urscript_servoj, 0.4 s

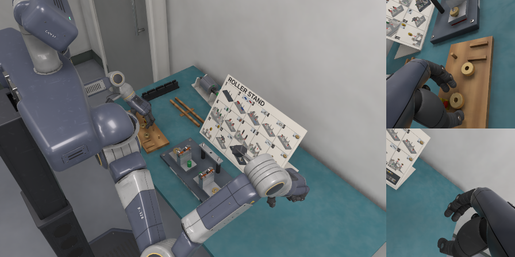R joints 96 70 -49 95 78 -94 -14, 370 -519 368, 0 0 -100, 100 0 0, 37, tips 15 21 124, 24 73 125, 6 73 125, -10 41 66, -22 39 60. L joints 101 30 -100 94 63 -71 -66, 377 239 40, 0 0 -100, -50 86 0, 40, tips 15 -19 124, 24 -74 125, 6 -74 125, -10 -40 66, -22 -39 60. Torso joints 735. Base. Camera -109 -775 1130, 42 56 -71, 79 -61 0
servoj([1.6828, 1.2144, -0.8575, 1.6531, 1.3612, -1.6410, -0.2356]) # right
rq_move(157) # right
set_thumb([0.015, 0.021, 0.124]) # right
set_index([0.024, 0.073, 0.125]) # right
set_middle([0.006, 0.073, 0.125]) # right
set_ring([-0.010, 0.041, 0.066]) # right
set_little([-0.022, 0.039, 0.060]) # right
servoj([1.7625, 0.5228, -1.7511, 1.6448, 1.0985, -1.2411, -1.1504]) # left
rq_move(149) # left
set_thumb([0.015, -0.019, 0.124]) # left
set_index([0.024, -0.074, 0.125]) # left
set_middle([0.006, -0.074, 0.125]) # left
set_ring([-0.010, -0.040, 0.066]) # left
set_little([-0.022, -0.039, 0.060]) # left
set_torso([0.735])
set_base([0.000, 0.000, 0.0000])

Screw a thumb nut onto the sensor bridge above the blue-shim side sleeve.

rq_move(156) # right
set_middle([0.007, 0.072, 0.125]) # right
set_little([-0.021, 0.039, 0.060]) # right
servoj([1.7697, 0.5145, -1.7631, 1.6209, 1.0959, -1.2240, -1.1727]) # left
rq_move(153) # left
set_thumb([0.015, -0.021, 0.124]) # left
set_index([0.024, -0.072, 0.125]) # left
set_middle([0.006, -0.073, 0.125]) # left
set_ring([-0.010, -0.040, 0.067]) # left
set_little([-0.021, -0.039, 0.060]) # left
set_base([0.000, 0.000, -0.0003])
